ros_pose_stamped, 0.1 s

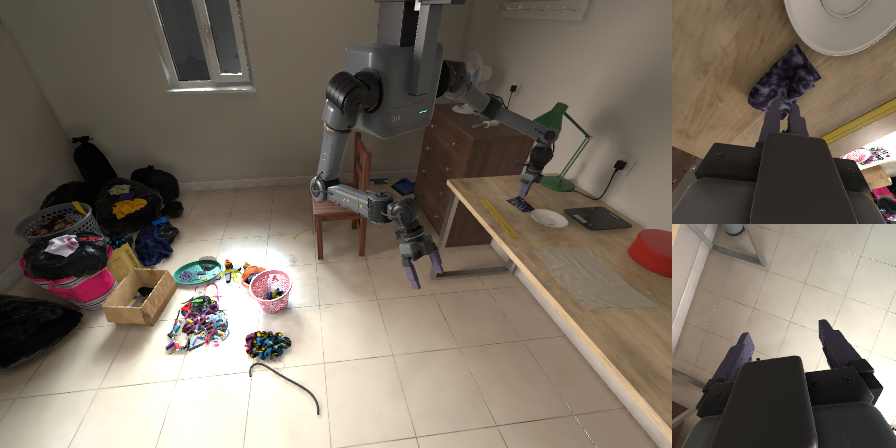R 445 -250 963, 57 0 -82, 0 -100 0, 94. L 319 661 867, 0 0 -100, 7 -100 0, 15. Base. Camera 765 -820 1607, -65 47 -60, 59 81 0
right_pose: {position: {x: 0.4454, y: -0.2495, z: 0.9634}, orientation: {x: -0.955, y: -0.001, z: -0.297, w: 0.001}}
right_gripper: {position: 0.0940}
left_pose: {position: {x: 0.3189, y: 0.6608, z: 0.8674}, orientation: {x: -0.999, y: -0.036, z: 0.000, w: 0.001}}
left_gripper: {position: 0.0150}
base: {forward: 0.0000, left: 0.0000, turn_left: 0.000}

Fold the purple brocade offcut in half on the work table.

right_pose: {position: {x: 0.4453, y: -0.2495, z: 0.9633}, orientation: {x: -0.955, y: -0.001, z: -0.297, w: 0.001}}
left_pose: {position: {x: 0.3159, y: 0.6649, z: 0.8684}, orientation: {x: -0.999, y: 0.038, z: 0.000, w: 0.001}}
